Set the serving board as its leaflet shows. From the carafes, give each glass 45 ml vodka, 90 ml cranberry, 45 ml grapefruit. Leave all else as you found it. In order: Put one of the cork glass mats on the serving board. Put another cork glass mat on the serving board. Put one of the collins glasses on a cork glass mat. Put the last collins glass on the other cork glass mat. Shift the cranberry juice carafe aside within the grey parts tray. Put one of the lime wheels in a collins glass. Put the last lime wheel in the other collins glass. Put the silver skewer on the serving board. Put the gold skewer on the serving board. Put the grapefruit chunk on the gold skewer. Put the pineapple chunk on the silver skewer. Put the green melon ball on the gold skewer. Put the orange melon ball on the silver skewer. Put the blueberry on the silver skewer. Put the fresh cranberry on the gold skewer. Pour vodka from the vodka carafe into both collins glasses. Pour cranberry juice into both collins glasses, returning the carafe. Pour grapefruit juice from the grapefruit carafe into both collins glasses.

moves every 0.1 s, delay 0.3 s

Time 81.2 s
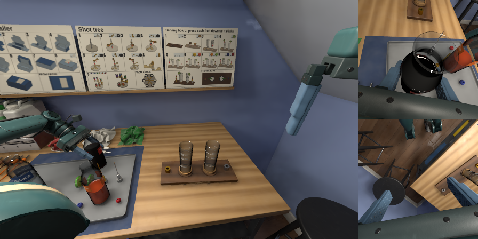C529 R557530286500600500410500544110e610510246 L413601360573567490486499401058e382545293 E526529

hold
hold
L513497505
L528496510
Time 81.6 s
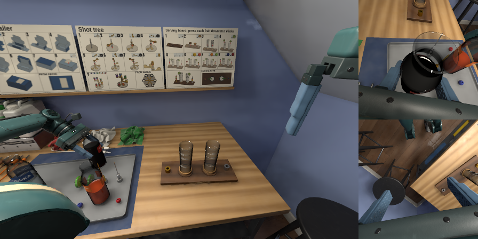C529 R557530286500600500410500544110e610510246 L413600360573567490486499401058e382544293 E526529

L543498514
L548502516
L546506516
L537509513
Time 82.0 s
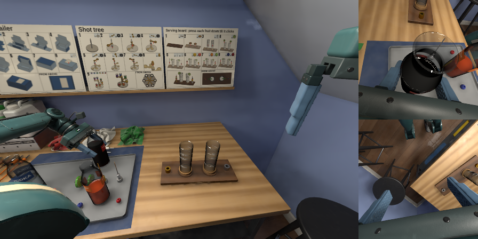C529 R557530286500600500410500544110e610510246 L418599362573567489486499401058e383545294 E526529

L521512508e507507511
L507513503e504502506
L500511501
L499508500
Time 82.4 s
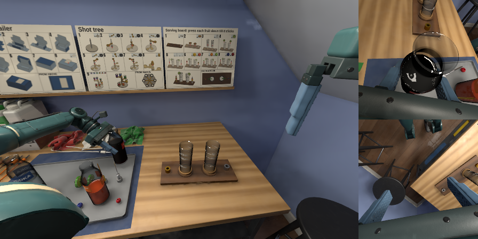C529 R557530286500600500410500544110e610510246 L436602368573567489486499401058e386551300 E526529

hold
hold
hold
L500501499500500500518
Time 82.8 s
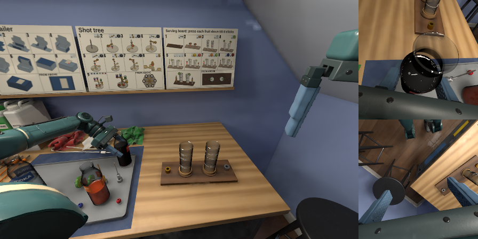C529 R557530286500600500410500544110e611510246 L438607369574567490486500401058e388553302 E526529

hold
hold
hold
hold
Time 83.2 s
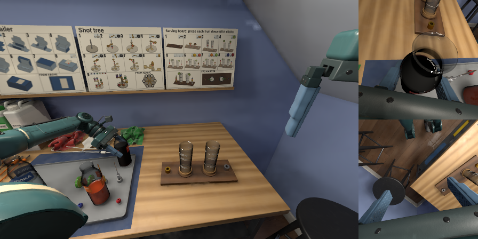C529 R557530286500600500410500544110e610510246 L438607369574567490486499401063e388553302 E526529

hold
L487497502
L474494504
L466491505501500500500
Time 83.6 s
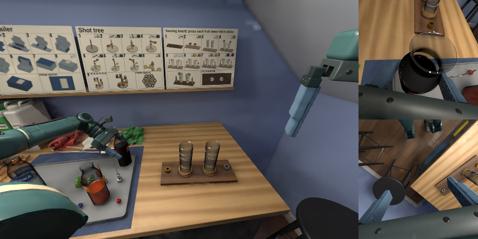C529 R557530286500600500410500544110e610510246 L438608369574567489486499401076e388553302 E526529

L465491503502502501460
L472494498505505504460
L481498491508509507460
L487500487511512509460
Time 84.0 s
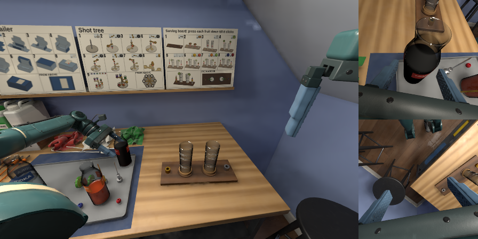C529 R557530286500600500410500544110e611510246 L430605370574567490486500401076e388553302 E526529

L489501486512512509465
L490502486511512509500
L489502485510513509500
L490502485510514509500
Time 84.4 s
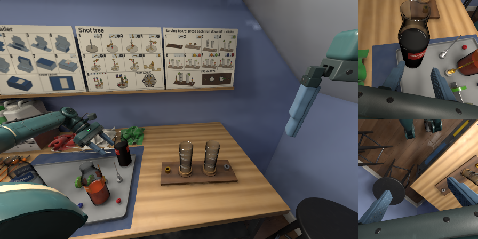C529 R557530286500600500410500544110e610510246 L420604367566574489475509404047e385550299 E526529

L490503485510514509500
L490504485509514509500
L489505486508514509500
L489505486507515510500
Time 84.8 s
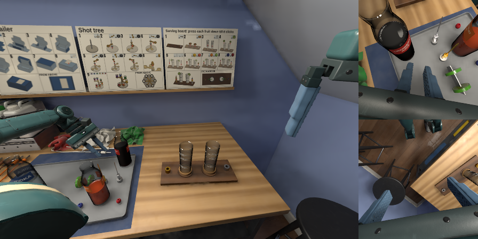C529 R557530286500600500410500544110e610510246 L416605362554583491456519412021e382544293 E526529

L490504486507515510500
L491503486508515509500
L490503486507515509500
L490503486507515509500e496493485
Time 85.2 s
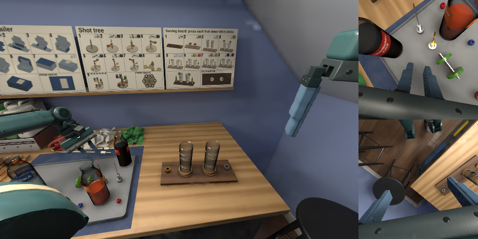C529 R557530286500600500410500544110e610510246 L412606356541591492436522426021e379539287 E526529

L490502486506515510500e497492486
L490502486506515510500e498490487
L489502486505515510500e498490487
L489501486504515509500
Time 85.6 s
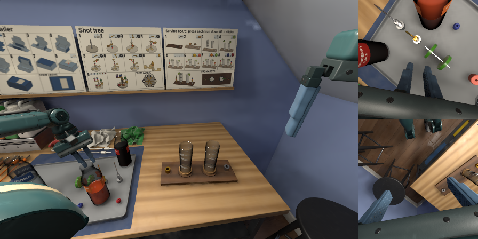C529 R557530286500600500410500544110e610510246 L407608350527596494419519445021e378535282 E526529

L490501487503515509500
L491501488502514509500
L493501490502512508500
L495503493502508505500
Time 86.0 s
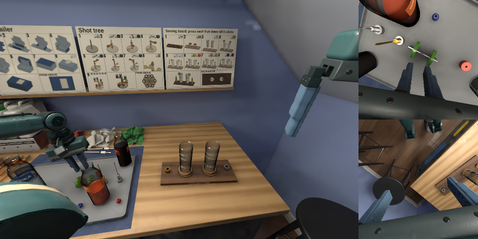C529 R556530286500600500410500544110e610510246 L403609344512599498407510465021e377531276 E526529

L497506496501504503500
L499508498
L500507499
hold
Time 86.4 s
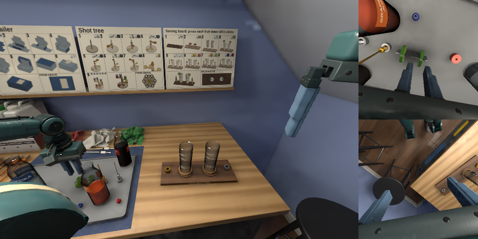C529 R557530286500600500410500544110e610510246 L400609340501600500402501482021e377528273 E526529

hold
hold
L499508500
L499516500
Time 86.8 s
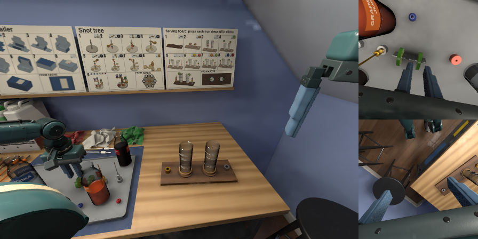C529 R557530286500600500410500544110e611510246 L400612339500600500401500483021e377528273 E526529

L499517499
L500512500
L500508499
L501506500
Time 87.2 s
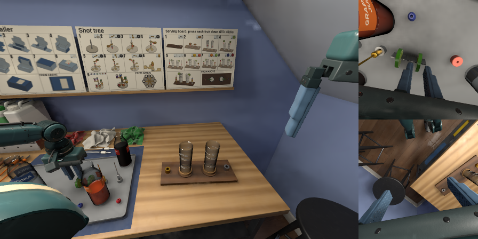C529 R557530286500600500410500544110e610510246 L400615339500600500401500483021e377529274 E526529

L500503500
hold
hold
L500500500500500500479
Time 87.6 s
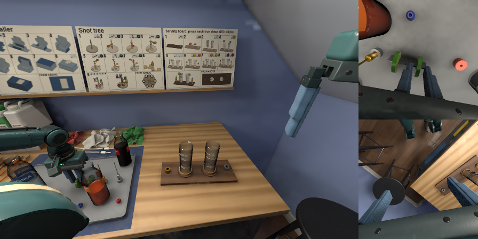C529 R557530286500600500410500544110e611510246 L400619339500600500401500483021e377530276 E526529

hold
hold
hold
hold
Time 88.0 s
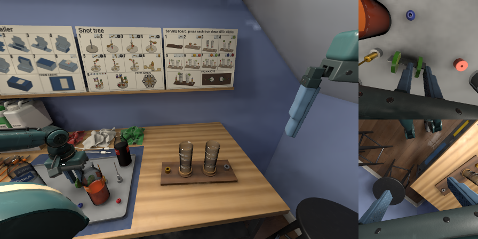C529 R557530286500600500410500544110e611510246 L400619339500600500402500483021e377530276 E526529

hold
L500498500
L501490500
L501482500
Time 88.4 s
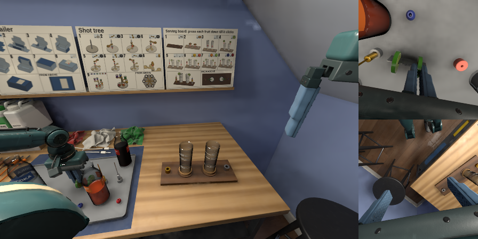C529 R557530286500600500410500544110e611510246 L400619339500600500401500483006e377530276 E526529

L501481500
L500485499
L499490500
L499493500
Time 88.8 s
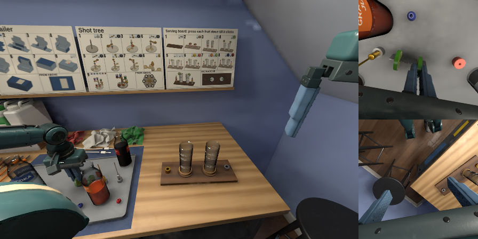C529 R557530286500600500410500544110e611510246 L400615339500600501401500483006e377529274 E526529

hold
hold
hold
L500486500500501500500
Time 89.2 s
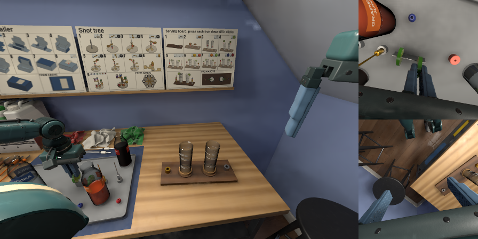C529 R557530286500600500410500544110e611510246 L400611339500600500402500483006e377528273 E526529

L502471500500503500500
L510459501500506500500
L521457503500510500500
L536465505499514500500
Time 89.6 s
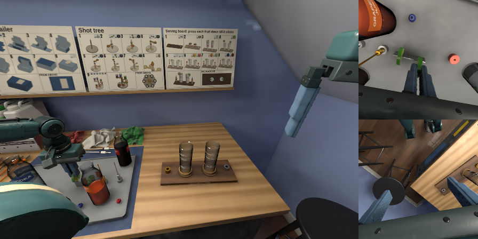C529 R557530286500600500410500544110e611510246 L400609339500600500401500483006e377527272 E526529

L548477507499517500500
L556487508500518500500e503524534
L557491508500519500500e506530540
L557492508500519499500e512537547
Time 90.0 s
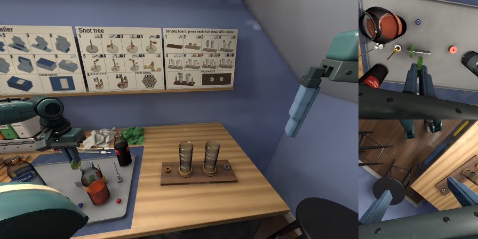C529 R557530286500600500410500544110e610510247 L408592340500600501400500497006e377527272 E526529

L557493508500519499500
L557492509500519500500
L556492508500519500500
L556492508500518500500
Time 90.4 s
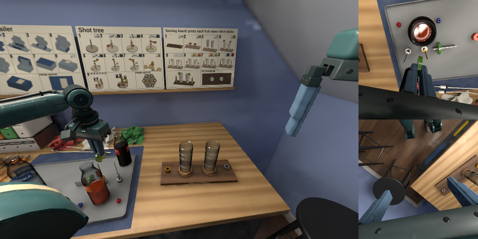C529 R557530286500600500410500544110e610510246 L431587343500600500403500523006e380538288 E526529

L557492508500518500500e545517546
L558492507500519500500e544501540
L558491507500519500500e543489535
L557492507500519499500e543485530
